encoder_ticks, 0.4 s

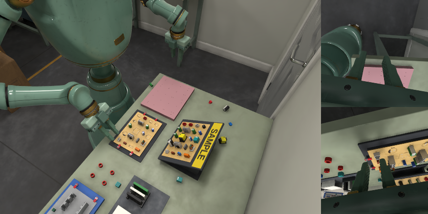R joints -15 52 -44 119 -1 -60 88, 277 -266 854, 61 1 -80, -3 100 -1, 22. L joints -1 28 -26 120 67 -130 -17, 293 231 903, 4 5 -100, 99 -15 3, 33. Torso joints 472. Base. Camera 650 -555 1585, -30 54 -79, 86 51 1
1874,2636,1548,3405,2034,1363,3049,22,2041,2364,1756,3418,2815,567,1858,33,472,0,0,2048

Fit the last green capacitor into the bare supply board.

1978,2799,1520,3431,2260,1452,2883,22,2040,2385,1655,3444,2699,607,1755,28,472,0,0,2048
